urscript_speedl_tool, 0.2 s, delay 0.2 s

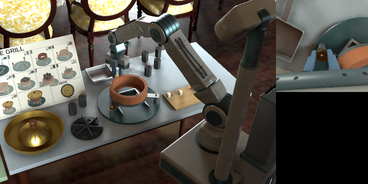R -64 1188 1570, 0 100 -1, 87 0 -49, 25. Base. Camera 1259, 2 63 77, 100 -3 0

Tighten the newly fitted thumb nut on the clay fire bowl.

speedl(in_tool([-0.001, -0.002, 0.000, -0.01, -0.03, 1.98]), a=5)
rq_move(254)
set_base([0.000, 0.000, 0.00])
